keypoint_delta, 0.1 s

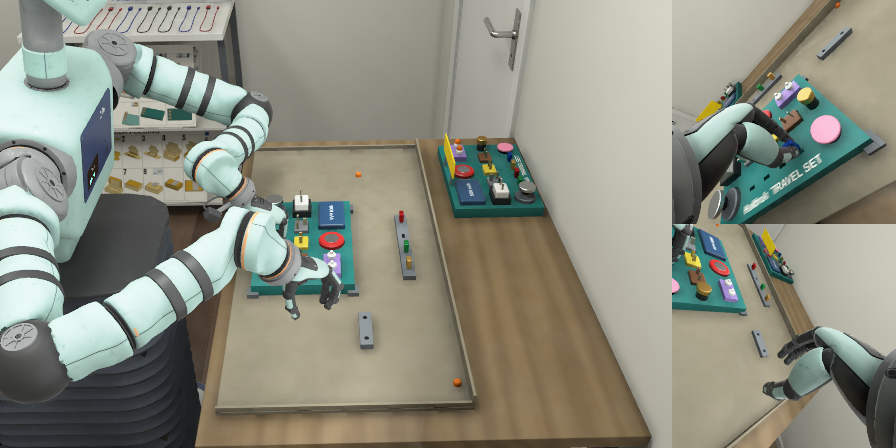R -47 722 780, 0 100 0, 84 0 54, 39, tips 12 14 105, 18 65 106, 4 65 105. L -129 813 1039, 1 100 -4, -100 0 -9, 0, tips 14 -30 104, 14 -47 106, 5 -38 53. Base. Camera 1670, -1 59 81, 100 1 0

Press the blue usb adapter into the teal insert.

R500500500t500500500i500500500m500499500 L494502494509500507509499507t502490496i501512495m500500500 B500500500
